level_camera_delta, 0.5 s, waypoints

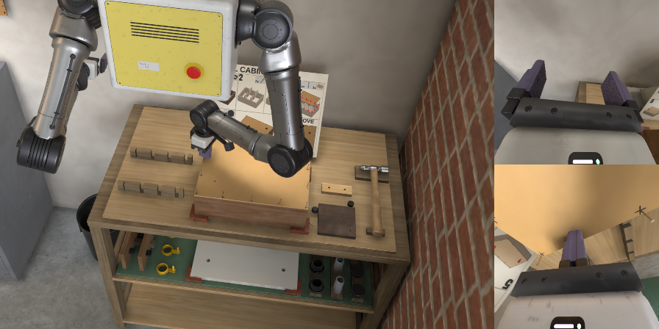R -72 1278 1253, 0 100 -1, -44 -1 -90, 0. L -450 1025 1415, 7 22 97, 99 8 -9, 94. Base. Camera 1416, 4 73 69, 100 -5 0

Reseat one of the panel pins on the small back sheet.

R502496500501579500500 L500500500500500500500 B500500500
